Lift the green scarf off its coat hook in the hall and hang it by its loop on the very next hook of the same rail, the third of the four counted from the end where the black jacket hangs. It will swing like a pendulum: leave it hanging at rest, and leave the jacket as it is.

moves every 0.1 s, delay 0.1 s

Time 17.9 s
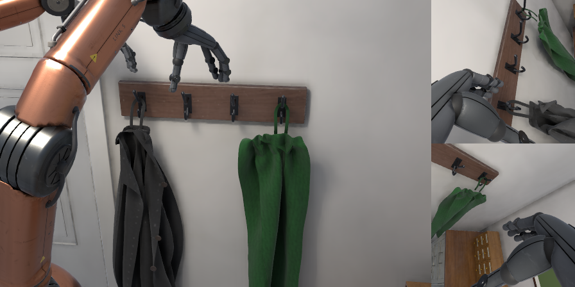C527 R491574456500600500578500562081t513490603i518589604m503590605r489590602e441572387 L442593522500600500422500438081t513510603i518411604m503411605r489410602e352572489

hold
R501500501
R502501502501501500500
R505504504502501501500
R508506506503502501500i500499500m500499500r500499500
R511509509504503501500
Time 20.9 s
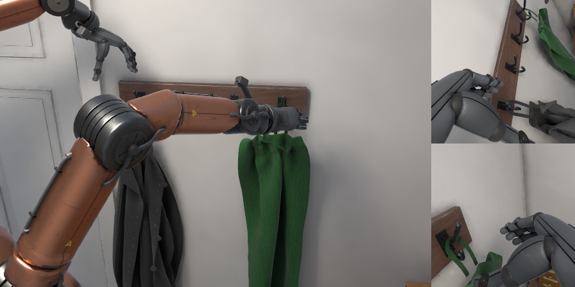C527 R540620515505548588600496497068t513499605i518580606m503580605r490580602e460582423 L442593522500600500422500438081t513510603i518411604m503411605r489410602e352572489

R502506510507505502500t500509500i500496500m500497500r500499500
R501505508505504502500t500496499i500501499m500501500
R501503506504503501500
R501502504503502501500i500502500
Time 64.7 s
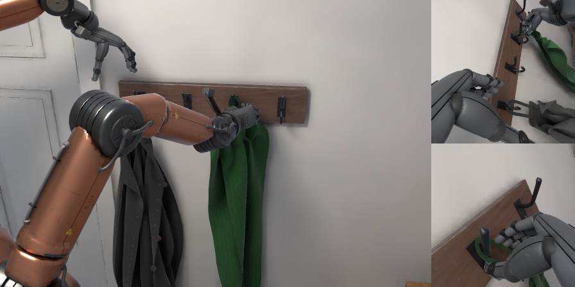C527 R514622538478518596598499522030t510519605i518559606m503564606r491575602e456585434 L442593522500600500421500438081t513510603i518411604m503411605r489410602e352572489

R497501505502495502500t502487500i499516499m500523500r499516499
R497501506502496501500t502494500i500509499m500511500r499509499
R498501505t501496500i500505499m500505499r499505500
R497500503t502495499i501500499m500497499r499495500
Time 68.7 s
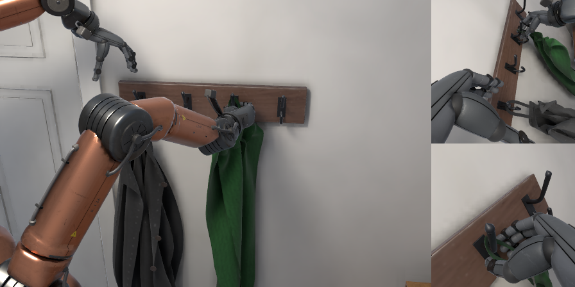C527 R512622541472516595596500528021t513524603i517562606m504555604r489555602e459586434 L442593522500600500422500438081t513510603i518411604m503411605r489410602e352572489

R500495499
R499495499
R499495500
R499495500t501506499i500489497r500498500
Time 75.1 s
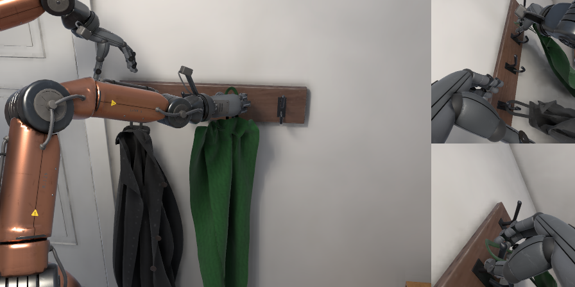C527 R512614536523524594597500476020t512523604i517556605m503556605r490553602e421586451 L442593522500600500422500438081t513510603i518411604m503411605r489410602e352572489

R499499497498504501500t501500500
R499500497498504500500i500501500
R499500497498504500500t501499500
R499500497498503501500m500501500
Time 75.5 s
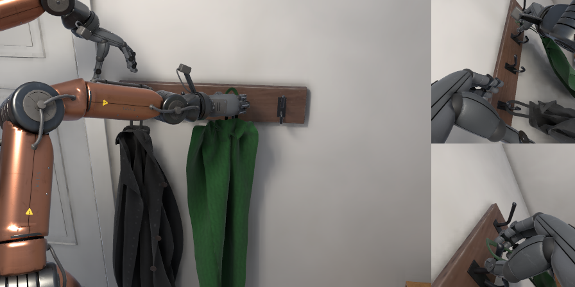C527 R512614535528527592596500471021t512523604i517556605m503556605r490553602e415588454 L442593522500600500422500438081t513510603i518411604m503411605r489410602e352572489

R499500497498502501500t501499500
R499499496499502500500
R499500497499502500500
hold
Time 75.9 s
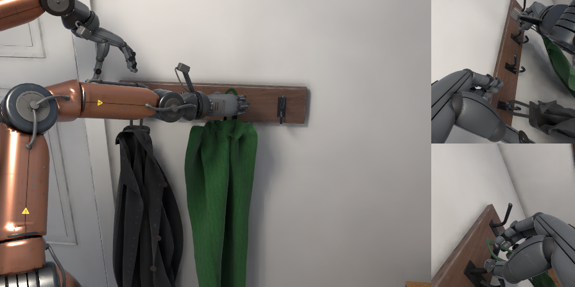C527 R512615534531529591595500468022t512522604i517556605m503557605r490553602e413590455 L442593522500600500422500438081t513510603i518411604m503411605r489410602e352572489

hold
Rt501501500
Rm500499500
Ri500499500
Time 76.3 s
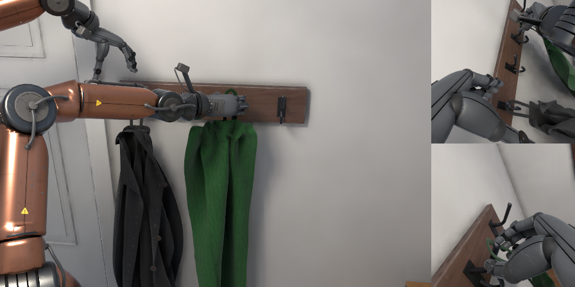C527 R512615534531529591595500468022t512522604i517556605m503557605r490553602e413590455 L442593522500600500422500438081t513510603i518411604m503411605r489410602e352572489

Rt501501500
hold
Rt501500500i500500501
R501500499m500501500
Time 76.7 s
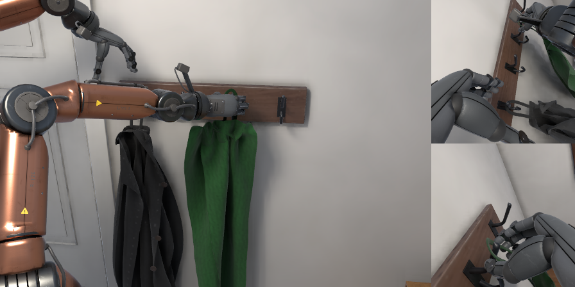C527 R512615534531529591595500468021t512522604i517556605m503556605r490553602e413590455 L442593522500600500422500438081t513510603i518411604m503411605r489410602e352572489

R501501499
R500501500499500499500i500500499
R500501501t501499500
R500502501500500499500
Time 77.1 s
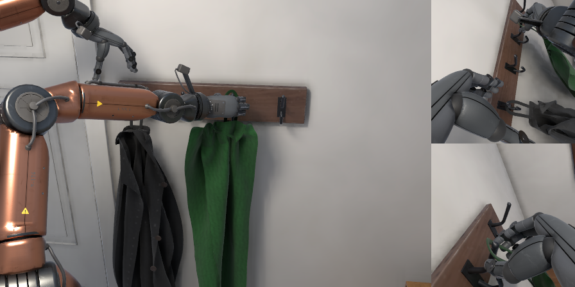C527 R512615534531530590595499468022t512522604i517556605m503557605r490553602e413591456 L442593522500600500422500438081t513510603i518411604m503411605r489410602e352572489

R500503501500500499500
R500503501t501503500i500499500m500499500
R500503501499500499500t502506500i500497500m500498500r500499500
R500503501499500498500t502507499
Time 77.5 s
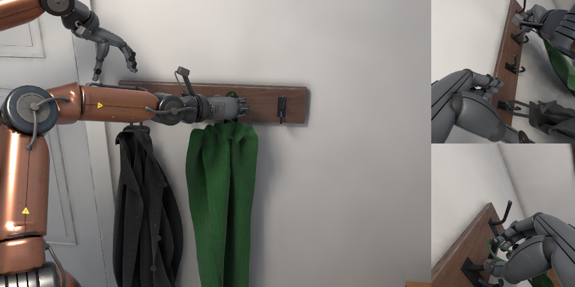C527 R512617535532529590595497468021t512523604i518557605m503556605r490553602e413592457 L442593522500600500422500438081t513510603i518411604m503411605r489410602e352572489

R500502502t501504500
R500502502500500499500t500502500
R501504503499500499500t500500501i500498500
R501505504499500499500t500499500i500499500
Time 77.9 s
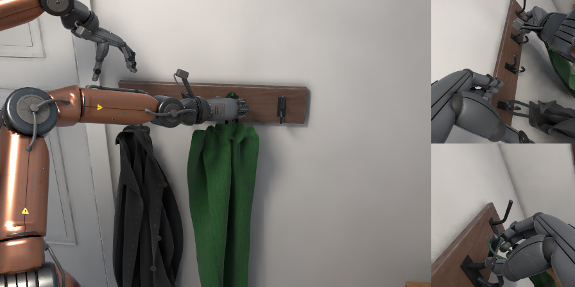C527 R512618535532529590594495468018t512524604i517555605m504555605r490553603e412593459 L442593522500600500422500438081t513510603i518411604m503411605r489410602e352572489

R501504504500500498500
R500503503i500501500
R499502502499500499500
R499501502t501499500m500501500
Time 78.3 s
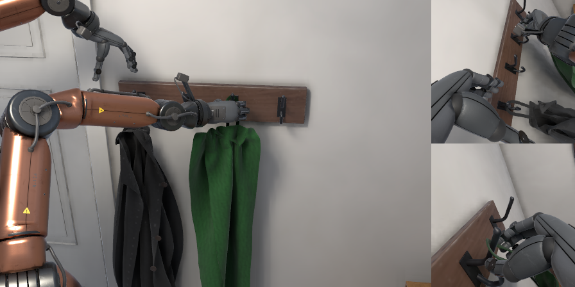C527 R513620537533529590594492468019t511523604i517556605m504555605r490552602e412595460 L442593522500600500422500438081t513510603i518411604m503411605r489410602e352572489

R500501502
R500502501
R499501501500500499500
R499500501
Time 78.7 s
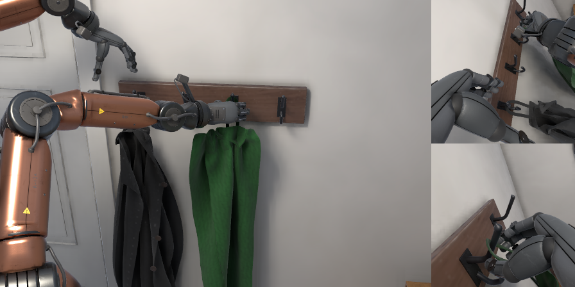C527 R513621537533529590594491468021t511523604i517556605m503556605r490552602e412596461 L442593522500600500422500438081t513510603i518411604m503411605r489410602e352572489

hold
hold
hold
R500500501
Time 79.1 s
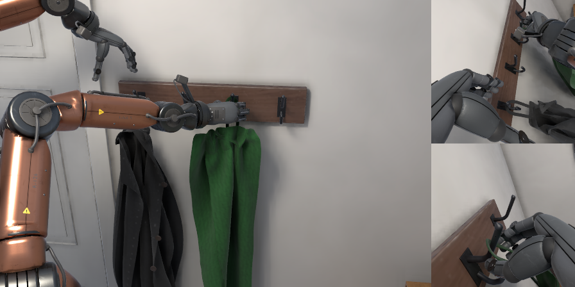C527 R513621537533529590594491468021t511523604i517556605m503556605r490552602e412596461 L442593522500600500422500438081t513510603i518411604m503411605r489410602e352572489

R499501501
R499502502
R500502503
R500502503
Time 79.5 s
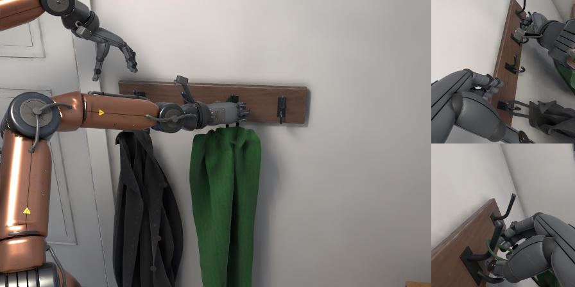C527 R513622538533529590594491468021t511523604i517556605m503556605r490552602e412597462 L442593522500600500422500438081t513510603i518411604m503411605r489410602e352572489

R500502502
R499502502
R500502503
R500502503
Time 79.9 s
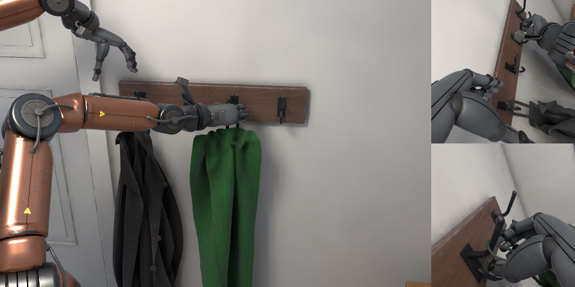C527 R513623539533529590594491468021t511523604i517556605m503556605r490552602e412598463 L442593522500600500422500438081t513510603i518411604m503411605r489410602e352572489

R500503503
R501503503
R501503503
R500502502
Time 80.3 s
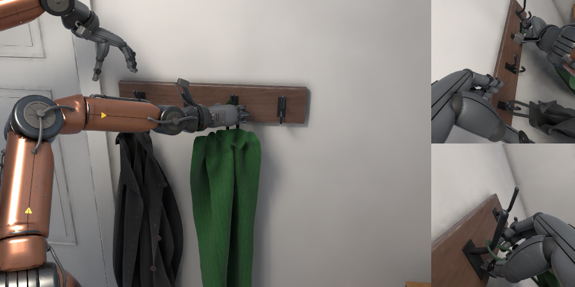C527 R513624541533529590594491468021t511522604i517556605m503556605r490552602e412600464 L442593522500600500422500438081t513510603i518411604m503411605r489410602e352572489

R500501500
R500501500
R501501501
R501500502
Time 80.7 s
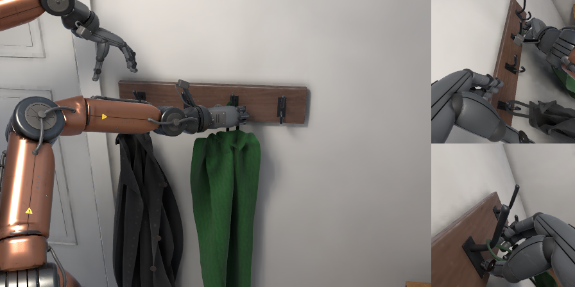C527 R513625541533529590594491468021t511522604i517556605m503556605r490552602e413601465 L442593522500600500422500438081t513510603i518411604m503411605r489410602e352572489

hold
hold
hold
hold
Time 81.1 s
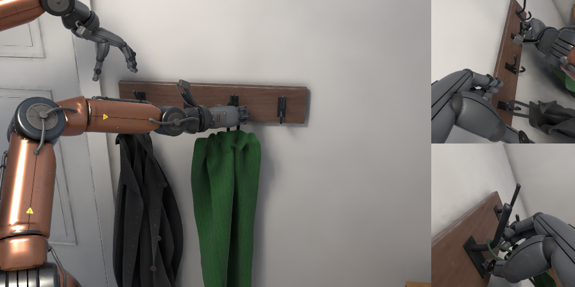C527 R513625541533529590594491468021t511522604i517556605m503556605r490552602e413601465 L442593522500600500422500438081t513510603i518411604m503411605r489410602e352572489

R499500500r500501500
Rt501498500i500502500m500502500r500505500
R500500499m500503500r500507500
R499500498t501496500i500504500m500504500r500508500
R499501497
